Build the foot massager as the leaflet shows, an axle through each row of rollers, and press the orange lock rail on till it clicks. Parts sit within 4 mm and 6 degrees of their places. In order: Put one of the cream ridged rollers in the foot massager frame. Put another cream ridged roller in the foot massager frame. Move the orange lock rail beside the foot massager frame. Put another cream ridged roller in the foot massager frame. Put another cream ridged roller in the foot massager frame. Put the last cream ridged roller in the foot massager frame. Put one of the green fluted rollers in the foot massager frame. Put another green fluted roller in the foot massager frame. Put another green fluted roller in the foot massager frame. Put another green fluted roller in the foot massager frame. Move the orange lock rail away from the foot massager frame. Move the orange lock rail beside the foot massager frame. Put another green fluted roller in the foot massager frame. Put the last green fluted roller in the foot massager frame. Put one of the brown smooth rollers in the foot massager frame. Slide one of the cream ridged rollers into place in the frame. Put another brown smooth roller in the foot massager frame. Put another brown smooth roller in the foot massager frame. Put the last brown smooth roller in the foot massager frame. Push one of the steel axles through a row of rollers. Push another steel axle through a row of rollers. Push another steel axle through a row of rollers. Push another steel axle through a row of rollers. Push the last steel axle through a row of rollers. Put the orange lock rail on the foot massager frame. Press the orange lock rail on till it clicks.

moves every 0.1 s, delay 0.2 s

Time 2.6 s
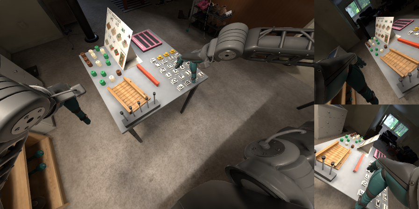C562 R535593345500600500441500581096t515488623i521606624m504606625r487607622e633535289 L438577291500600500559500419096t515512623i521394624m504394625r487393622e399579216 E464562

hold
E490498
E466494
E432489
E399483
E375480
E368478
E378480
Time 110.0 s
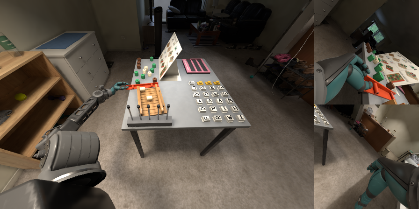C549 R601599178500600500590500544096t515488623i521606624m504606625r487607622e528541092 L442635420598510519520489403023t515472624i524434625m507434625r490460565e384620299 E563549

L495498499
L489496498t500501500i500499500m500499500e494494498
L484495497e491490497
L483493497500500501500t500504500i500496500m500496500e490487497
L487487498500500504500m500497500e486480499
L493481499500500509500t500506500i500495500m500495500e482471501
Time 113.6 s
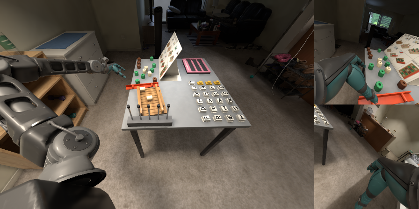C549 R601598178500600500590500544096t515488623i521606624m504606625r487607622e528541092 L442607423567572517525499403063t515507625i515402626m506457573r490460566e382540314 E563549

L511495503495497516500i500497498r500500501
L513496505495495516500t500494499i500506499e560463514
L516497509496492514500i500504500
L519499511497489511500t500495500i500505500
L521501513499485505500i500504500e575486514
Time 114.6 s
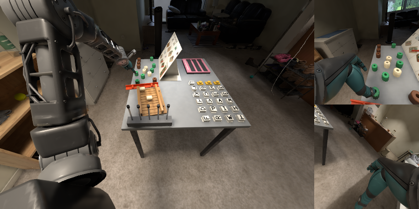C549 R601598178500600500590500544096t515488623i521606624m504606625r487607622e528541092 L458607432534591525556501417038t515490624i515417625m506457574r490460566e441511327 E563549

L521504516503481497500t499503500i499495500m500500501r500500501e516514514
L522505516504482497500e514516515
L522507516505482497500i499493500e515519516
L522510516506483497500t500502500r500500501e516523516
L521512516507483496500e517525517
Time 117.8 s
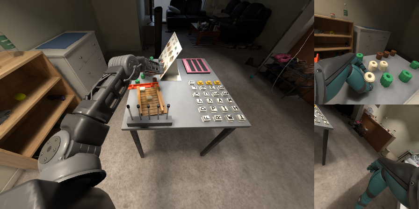C549 R602596177500600500589500546096t515488623i521606624m504606625r487607622e531538089 L482628455510573567599501484019t515477624i515430626m506457574r490460566e467554345 E563549

Li502513497m500500497r500500497
Lt500490498i501510498m500500497r500500497
Lt500489498i501511498m500500497
L500496499t500494499i500506499m500500497r500500497
L499488498t500493499m500500497r500499497
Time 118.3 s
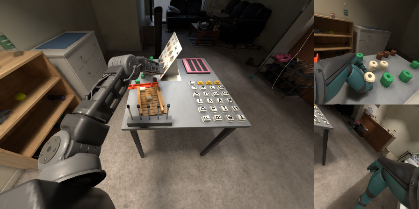C549 R602596177500600500589500546096t515488623i521606624m504606625r487607622e531538089 L482628455510573567599500484017t515476624i516431625m506457569r490460561e467554345 E563549

L500478497t500494499m500500497
L501469497m500499498
L501465492499501501500r500499499
L500465486496503503500
L500472480492507505500t501492498
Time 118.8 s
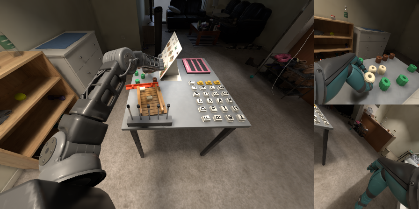C549 R602596177500600500589500546096t515488623i521606624m504606625r487607622e531538089 L482618453511573567599500484018t515477624i515431625m506456565r490459558e464548345 E563549

L500484476489510506500t501491498i501508498m500499499e483471492
L500494474487511508500t501489498i501510498m500499498r500499499
L501498474487511508500t501489498i502511497
L501499474486511508500t501487497i502513497r500499499
L501499475486511508500t501486496i502514496r500500499
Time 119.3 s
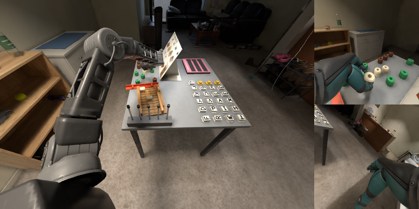C549 R601598178500600500590500544096t515488623i521606624m504606625r487607622e528541092 L486612445512584552594507467018t515476624i515431625m506455564r490457557e458536345 E563549

L501499475487511509500t501487497i501512497
L502499475487512508500t501489498i501511498m500500499e483493497
L502498474486512508500t500493499i501506499e481496498
L501498475486511508500t500494499m500500501r500500501e484496498
L502497475487511508500
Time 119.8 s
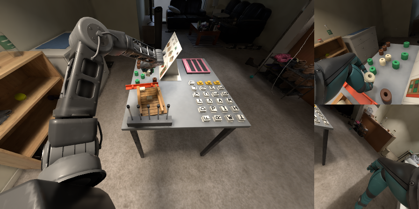C549 R601598178500600500590500544096t515488623i521606624m504606625r487607622e528541092 L486612431507595529584510447018t515476624i515431625m506455563r490457556e450530343 E563549

L502499475487511508500
L502499474486511509500m500501501r500501501
L501499475486512509500
L501498475487512508500
L502499475487511508500
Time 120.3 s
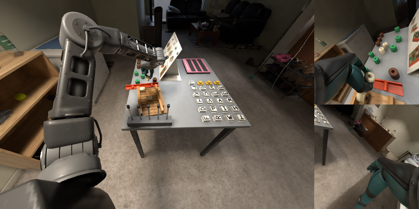C549 R601598178500600500590500544096t515488623i521606624m504606625r487607622e528541092 L486611417495600506570508429018t515476624i515431626m506455564r490458557e444527341 E563549

L502499474487511508500
L503499473486511508500e501494496
L502498473486511508500
L502499474486512508500
L501500474487512508500
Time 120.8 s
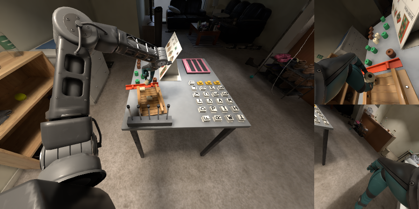C549 R601598178500600500590500544096t515488623i521606624m504606625r487607622e528541092 L486610403480597486554499416018t515476624i515431626m506456565r490458558e442524339 E563549

L501500474487511508500e495505503
L502499474487511509500e495508505
L503499474486511508500e499505503
L503500473486511508500
L502500473487511508500
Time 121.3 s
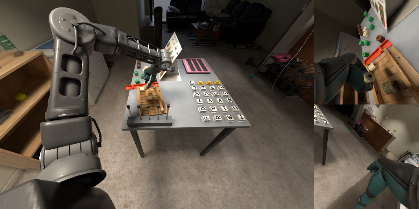C549 R600598178500600500590500544096t515488623i521606624m504606625r487607622e528541092 L486610388460586469535483408018t515476624i515431626m506456565r490458558e441525340 E563549

L501500473487512508500
L501500473486512509500
L503503471487511508500
L503507468488510508500
L502511468490508506500
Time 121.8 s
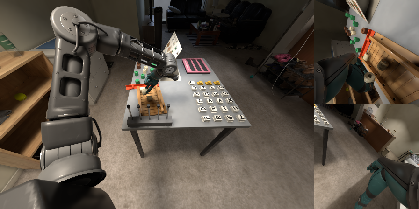C549 R600598178500600500590500544096t515488623i521606624m504606625r487607622e528541092 L486609375442572462521468408018t515476624i515431626m506456565r490458558e443524339 E563549

L501516471493505504500
L501518475496503502500
L501519479
L501518482
L501515485
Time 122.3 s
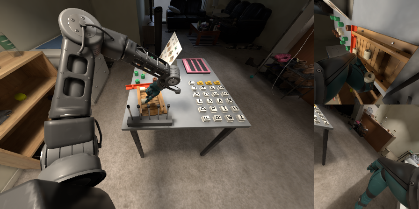C549 R601598178500600500590500544096t515488623i521606624m504606625r487607622e528541092 L486617359432562460514458410018t515476624i515431626m506456565r490458558e448526340 E563549

L501511489
hold
hold
hold
hold
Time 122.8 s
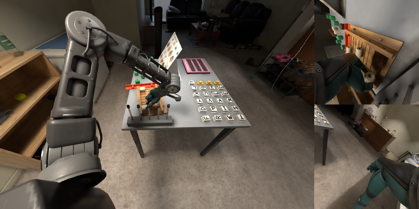C549 R601598178500600500590500544096t515488623i521606624m504606625r487607622e528541092 L486621354432562460514458410018t515476624i515431626m506456565r490458558e449527341 E563549

L499503501
L499505501
L499506501
L500506501
L499506501
L499506500
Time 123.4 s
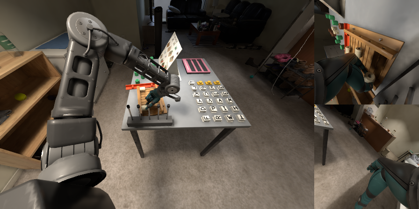C549 R601598178500600500590500544096t515488623i521606624m504606625r487607622e528541092 L486623355432562460514458411018t515476624i515431626m506456565r490458558e450527341 E563549

L499506500
L499506500
L499505501e504500500
L499505501
L500505500
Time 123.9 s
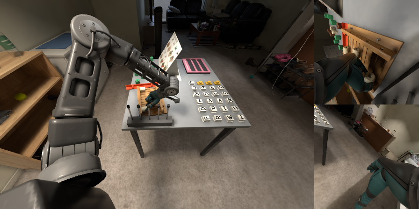C549 R601598178500600500590500544096t515488623i521606624m504606625r487607622e528541092 L486626355432562460514458410018t515476624i515431626m506456565r490458558e450529342 E563549

L500505500
L500504500
L500503500
L500503499
hold
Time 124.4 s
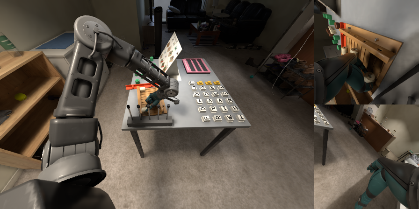C549 R601598178500600500590500544096t515488623i521606624m504606625r487607622e528541092 L486629355432562460514458410018t515476624i515431625m506456565r490458558e452529342 E563549

L500502500
L500503500
L499503500
L500499500t503491498i501507498
hold
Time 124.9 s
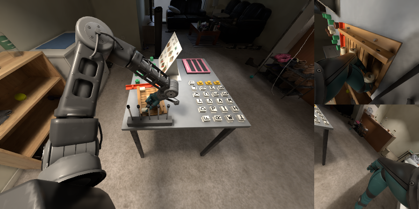C549 R601598178500600500590500544096t515488623i521606624m504606625r487607622e528541092 L486630355432562460514458410018t514477624i515431625m506456565r490458558e452530342 E563549

Lm500499499r500499499
hold
hold
hold
Lt500496499i500504499
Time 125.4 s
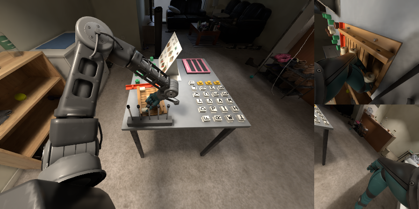C549 R601598178500600500590500544096t515488623i521606624m504606625r487607622e528541092 L486629355432562460514458411018t516476624i515432625m506455564r490457557e452530342 E563549

Lt500499500i500501500
Lt500502500i500498500
L499500500t500504500i500496500
Lt500504500i500495500
Lm500500501r500500501
Lt500502500i500497500m500501505r500502504
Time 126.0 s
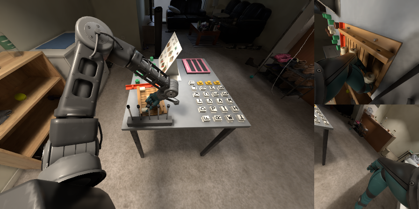C549 R601598178500600500590500544096t515488623i521606624m504606625r487607622e528541092 L485629355432562460514458410023t515480624i515429625m506455564r490457557e452530342 E563549

Lm500500506r500502506
Lm500500506r500502507
Li500499500m500500505r500501505
Lm500501504
Lm500501503r500500502
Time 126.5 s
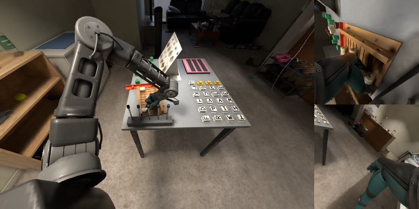C549 R601598178500600500590500544096t515488623i521606624m504606625r487607622e528541092 L485630355432562460514458410027t515482624i515425625m506455570r490459564e452530342 E563549

Lr500500501
L501497500
L503490502
L505482504
L505475505
L504473510502498499500
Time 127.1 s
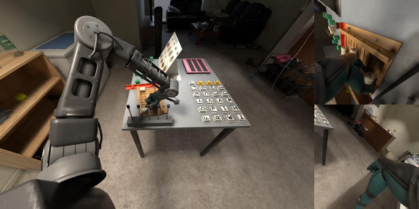C549 R601598178500600500590500544096t515488623i521606624m504606625r487607622e528541092 L486628355432562460514458410027t515482624i515424625m506457574r490460566e452529342 E563549

L503474517506495496500
L500479523509492494500
L496486526511490493500
L494492528512489493500
L493495527513489492500
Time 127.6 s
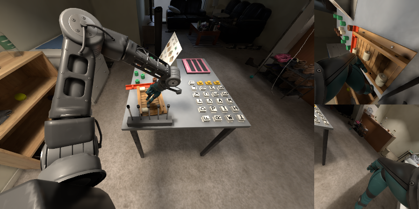C549 R601598178500600500590500544096t515488623i521606624m504606625r487607622e528541092 L488616362438568461518463409027t515482624i515424625m506457574r490460566e447525340 E563549

L493495526513488492500
L493495526513488492500e489497496
L493494526513489492500e490496496
L493494526513489492500
L493494525513489492500t500501500
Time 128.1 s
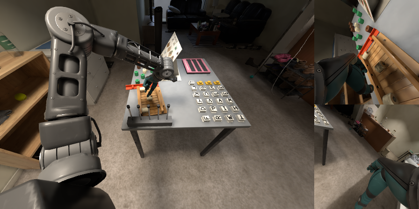C549 R600599178500600500590500544096t515488623i521606624m504606625r487607622e528541092 L485613377459585467534481408027t515482624i515424625m506457574r490460566e439524338 E563549

L493495525513489492500
L493494525513489492500
L493496524513489492500
L493496524513489492500
L493497525513489492500
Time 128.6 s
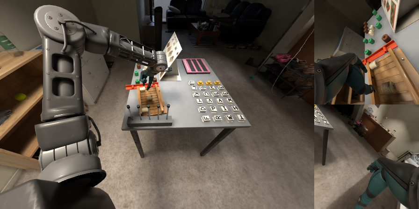C549 R601598178500600500590500544096t515488623i521606624m504606625r487607622e528541092 L483610391477596481551495414027t515483624i515424625m506457574r490460566e433524338 E563549

L493496526513488492500e497499499
L493496526513488492500e499499499
L494496525513489492500
L494498525513489492500
L494499527513489492500i500499500
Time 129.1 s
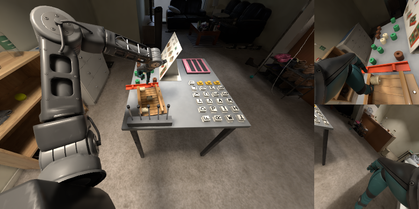C549 R601599178500600500590500544096t515488623i521606624m504606625r487607622e528541092 L480609403492600498566504425028t515483624i515424625m506457574r490460566e432524338 E563549

L494500531513489492500
L494502535513489492500
L493506538513488492500e507512509
L493509540513489492500e510515511
L494512543513490492500e512519513
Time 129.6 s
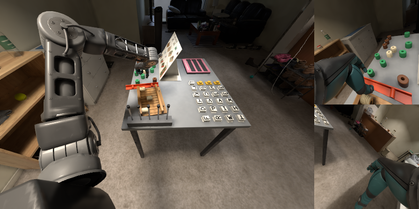C549 R601598178500600500590500544096t515488623i521606624m504606625r487607622e528541092 L478608419505598520580508440028t515483624i515423625m506457574r490460566e432527340 E563549

L494513544512490493500e514522515
L494513545512490493500e518524515
L494513545511490493500e520526514
L494513545511491493500e523528513
L494512543511491493500
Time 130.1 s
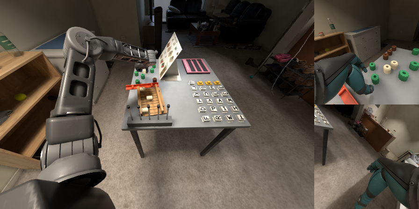C549 R601599178500600500590500544096t515488623i521606624m504606625r487607622e528541092 L475614442512590542591507458028t515483624i515423625m506457574r490460566e439538347 E563549

L495511541511492494500
L497510535510493494500
L498509526507494495500
L499506516505496497500
L500503508
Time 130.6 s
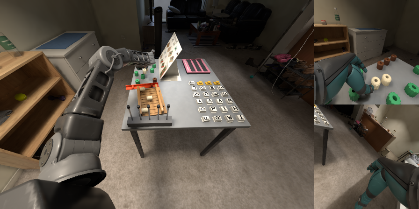C549 R601599178500600500590500544096t515488623i521606624m504606625r487607622e528541092 L473620464515580559596502474028t515483624i515423625m506457574r490460566e452553352 E563549

hold
hold
hold
L500505501
L500511501e508506500
L500511501e515503498
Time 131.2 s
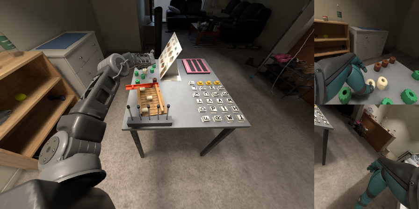C549 R601599178500600500590500544096t515488623i521606624m504606625r487607622e528541092 L473621469515577563597500477028t515483624i515423625m506457574r490460566e456559353 E563549

Le513499498
hold
hold
hold
hold
